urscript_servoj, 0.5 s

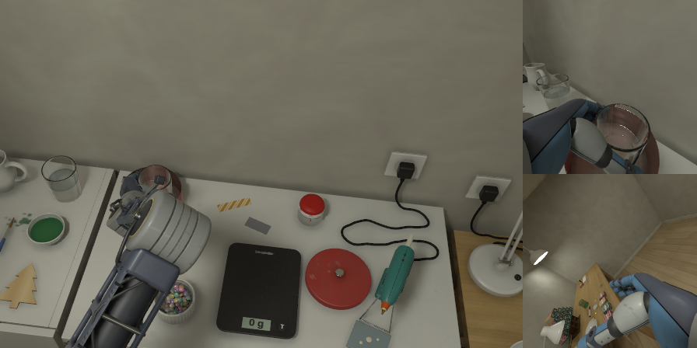R joints 10 -13 19 145 -20 -33 123, 613 0 396, 59 81 -1, 76 -56 -32, 81, tips 13 -10 103, 18 89 104, 3 90 105, -11 90 102. L joints 58 56 -40 110 -6 -31 109, 205 764 74, 42 65 -64, 87 -49 7, 81, tips 13 14 102, 18 -92 103, 3 -92 104, -11 -92 101. Torso joints 530. Camera 497 -26 1125, -3 63 -77, 99 11 5
servoj([0.1807, -0.2194, 0.3342, 2.5247, -0.3430, -0.5817, 2.1517]) # right
rq_move(0) # right
set_thumb([0.013, -0.010, 0.103]) # right
set_index([0.018, 0.089, 0.104]) # right
set_middle([0.003, 0.090, 0.105]) # right
set_ring([-0.011, 0.090, 0.102]) # right
servoj([1.0078, 0.9706, -0.7040, 1.9241, -0.1089, -0.5348, 1.9065]) # left
rq_move(0) # left
set_thumb([0.013, 0.014, 0.102]) # left
set_index([0.018, -0.092, 0.103]) # left
set_middle([0.003, -0.092, 0.104]) # left
set_ring([-0.011, -0.092, 0.101]) # left
set_torso([0.530])

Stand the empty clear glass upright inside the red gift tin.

servoj([1.0086, 0.9065, -0.7138, 1.9841, -0.1396, -0.5455, 1.8918]) # left
set_thumb([0.012, 0.016, 0.100]) # left
set_index([0.018, -0.097, 0.101]) # left
set_middle([0.003, -0.095, 0.103]) # left
set_ring([-0.011, -0.095, 0.099]) # left
